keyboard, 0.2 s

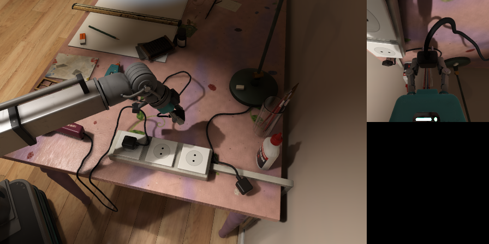R -4 666 445, 50 86 3, -6 1 100, 35. Camera 761, 1 85 53, 100 -1 0

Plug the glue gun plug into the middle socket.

> a19 s39 e6 x34
